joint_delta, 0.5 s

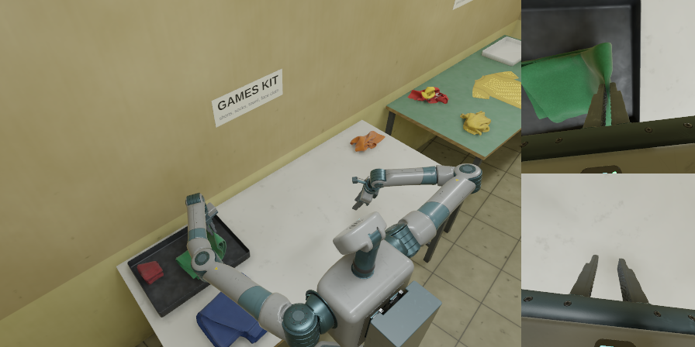R joints 35 95 -48 133 70 -63 15, 448 -482 170, 35 1 -94, 48 -86 17, 38. L joints 79 15 -78 45 85 -84 31, 805 139 131, 2 -18 -98, 5 -98 18, 9. Torso joints 753. Base. Camera -297 600 1625, 59 -41 -70, -62 -78 -6

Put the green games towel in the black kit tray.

L463457497460469554523498 B500500500
